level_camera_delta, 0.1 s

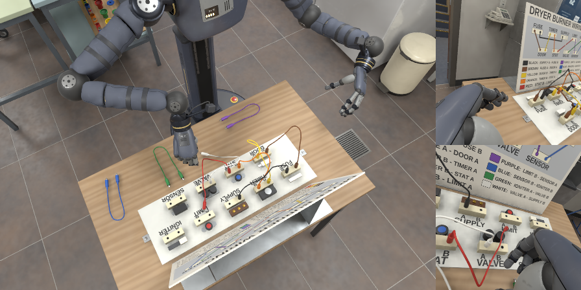R -118 1028 486, 12 99 5, 6 4 -100, 20, tips 14 19 126, 15 65 125, 6 43 74, -10 40 66, -21 39 59. L 379 991 690, -76 59 -27, -27 9 96, 96, tips 15 12 123, 21 -106 124, 4 -106 125, -13 -107 122, -28 -104 102. Camera 1131, -4 89 46, 100 4 0

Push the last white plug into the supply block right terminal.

R499508516501508515494t501508499i500499500m500500500r500500501l500500500 L500500500500500500500
